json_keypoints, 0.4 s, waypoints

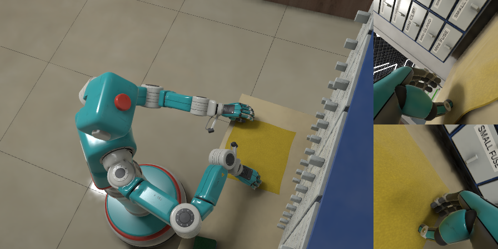R 414 -260 10, 1 0 -100, 74 -67 1, 28, tips 10 13 82, 14 51 83, 3 51 83, -8 51 80, -18 53 72. L 492 -80 21, 60 -37 -71, -59 38 -71, 28, tips 10 -13 82, 14 -51 83, 3 -51 83, -8 -51 80, -18 -53 72. Camera 230 -578 1268, 5 41 -91, 92 -37 -12
{"right": {"points": [413.2, -259.8, 129.9, 396.7, -244.1, 9.7, 432.2, -276.3, 10.2], "thumb": [10.0, 13.0, 82.0], "index": [13.9, 50.7, 82.6], "middle": [2.7, 51.0, 82.6], "ring": [-8.2, 51.3, 80.5], "little": [-18.4, 52.7, 71.7]}, "left": {"points": [419.4, -35.2, 106.1, 477.3, -70.9, 4.4, 505.9, -89.1, 38.4], "thumb": [9.9, -13.3, 82.1], "index": [13.9, -51.0, 82.6], "middle": [2.7, -51.4, 82.7], "ring": [-8.2, -51.1, 80.4], "little": [-18.4, -52.8, 71.7]}}

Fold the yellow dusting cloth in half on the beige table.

{"right": {"points": [391.2, -250.1, 127.4, 371.7, -233.0, 7.4, 411.4, -266.8, 7.4], "thumb": [9.0, 8.0, 82.0], "index": [13.9, 50.2, 82.6], "middle": [2.6, 51.0, 83.2], "ring": [-8.3, 51.2, 80.5], "little": [-17.7, 53.2, 71.6]}, "left": {"points": [400.6, -30.1, 113.3, 451.7, -60.6, 5.3, 487.2, -82.6, 43.0], "thumb": [9.9, -5.5, 82.2], "index": [13.8, -51.4, 82.9], "middle": [2.7, -51.1, 81.9], "ring": [-8.2, -50.9, 80.4], "little": [-17.7, -53.2, 71.6]}}
